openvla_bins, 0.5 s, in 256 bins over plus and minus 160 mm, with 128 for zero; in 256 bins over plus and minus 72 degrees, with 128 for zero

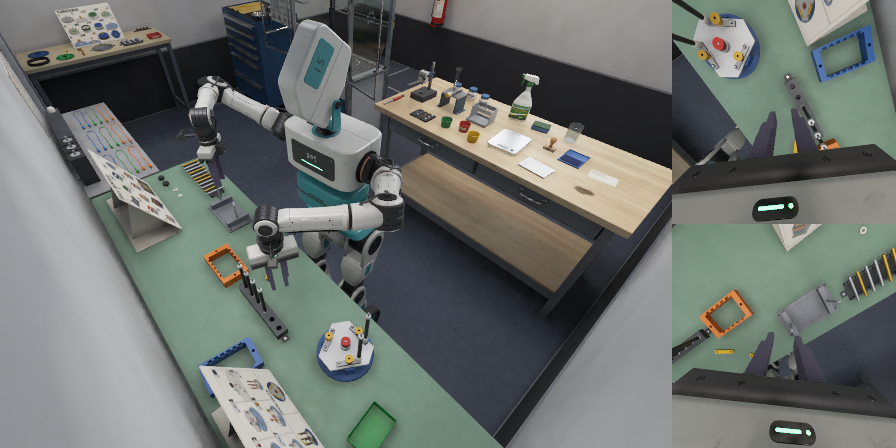R -443 -168 1328, 0 71 71, 2 -71 71, 37. L -168 175 1035, 1 71 71, -94 25 -24, 28. Base. Camera 1935, 0 -70 -71

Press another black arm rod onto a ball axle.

128 128 128 128 128 128 73 76 130 157 128 134 135 55 128 128 128
